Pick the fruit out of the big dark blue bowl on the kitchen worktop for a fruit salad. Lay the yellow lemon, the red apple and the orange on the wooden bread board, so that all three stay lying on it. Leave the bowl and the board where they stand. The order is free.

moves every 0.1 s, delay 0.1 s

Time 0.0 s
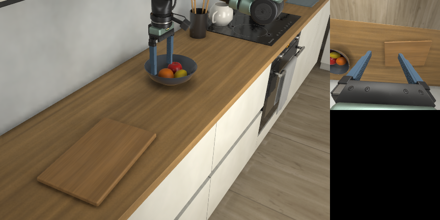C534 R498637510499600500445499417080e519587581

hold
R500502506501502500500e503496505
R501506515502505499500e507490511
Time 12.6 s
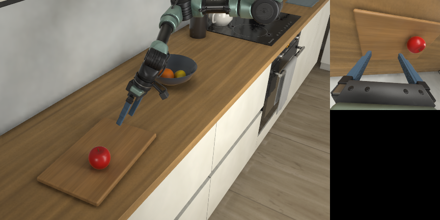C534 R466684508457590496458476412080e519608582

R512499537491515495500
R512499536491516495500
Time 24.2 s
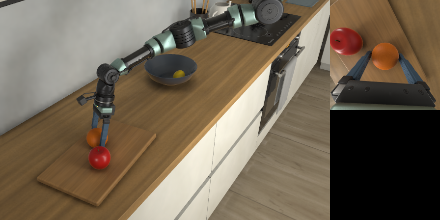C534 R440701498480596479452509587080e515621551

R509464512
R514466520500498499500
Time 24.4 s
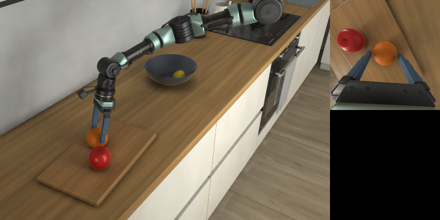C534 R442692500479596479452508587080e514617559

R519473529501496498500
R522484539502494497500
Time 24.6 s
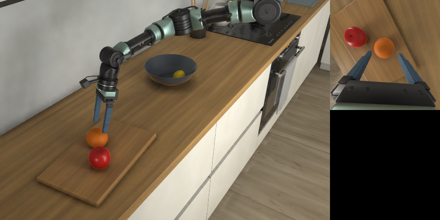C534 R445687505480596479451508587080e515614569

R524493545502493497500e514500545
R526498547502492497500
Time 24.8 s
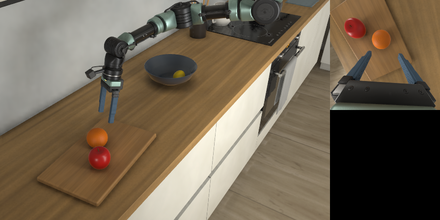C534 R450684514483596480447508584080e519614579

R526500548502492497500
R525501548502492496500
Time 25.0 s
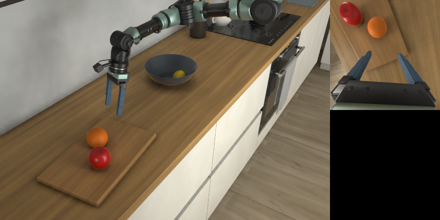C534 R456683524485597481442507581080e523614588

R525501548502492496500
R525500548502492497500
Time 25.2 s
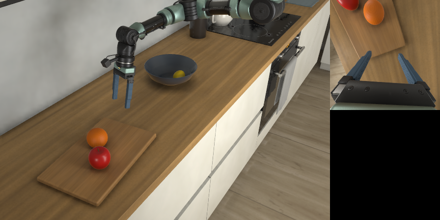C534 R463683537489598481436508577080e528614596

R525499547502492497500
R525499546501492497500
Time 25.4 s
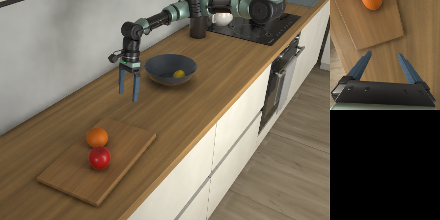C534 R467683545491598482433508574080e534613603

R525499546501493497500
R525499547502493496500
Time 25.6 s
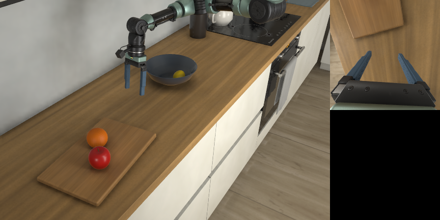C534 R474683558495598482428509569080e541612609

R525500547502492496500
R525500546501492497500
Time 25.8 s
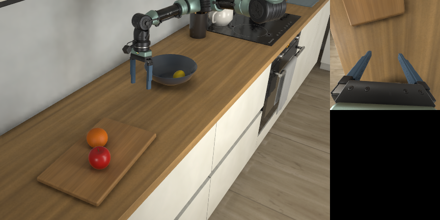C534 R478683566498599484425509566080e547611614

R525500547501492497500e529500517
R526500547501492497500
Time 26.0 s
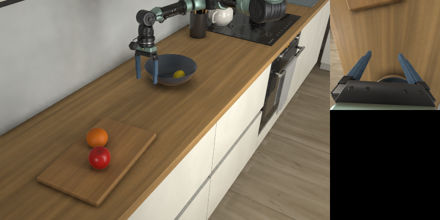C534 R485683578501599484421511560080e554611618

R525499547501492497500
R525499548501492497500
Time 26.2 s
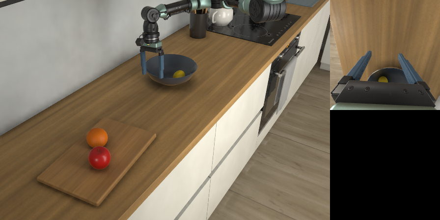C534 R491683589504599485417512555080e560610621

R525499548501493496500
R525499547500493497500
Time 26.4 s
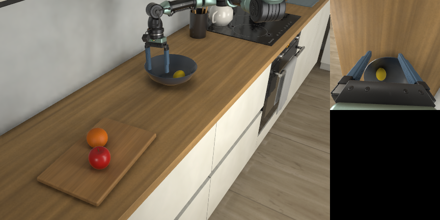C534 R495683597507599485415513551080e566609623

R525501547500492497500
R524505543500493497500
